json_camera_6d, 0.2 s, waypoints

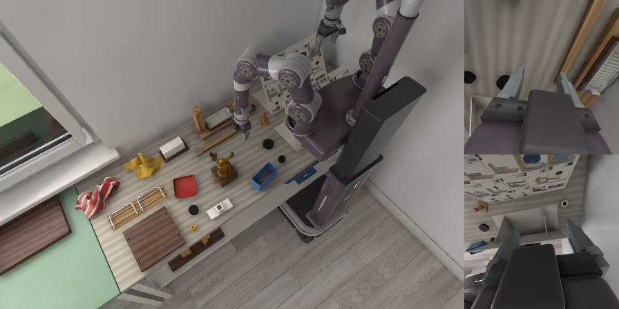R 451 -533 1423, 7 50 86, 83 -52 23, 94. L 45 -109 1499, 1 47 88, -62 -69 37, 68. Base. Camera 1345, -7 -50 -86
{"right": {"position": [0.451, -0.533, 1.423], "rotation": [-0.560, -0.693, 0.453, 0.825, -0.516, 0.230], "gripper": 0.094}, "left": {"position": [0.045, -0.109, 1.499], "rotation": [-0.782, 0.554, -0.286, -0.623, -0.687, 0.373], "gripper": 0.068}, "base": [0.000, 0.000, 0.000]}

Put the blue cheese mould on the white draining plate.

{"right": {"position": [0.452, -0.533, 1.423], "rotation": [-0.560, -0.694, 0.452, 0.825, -0.516, 0.230], "gripper": 0.094}, "left": {"position": [0.067, -0.066, 1.473], "rotation": [-0.766, 0.570, -0.298, -0.643, -0.668, 0.374], "gripper": 0.075}, "base": [0.000, 0.000, 0.000]}
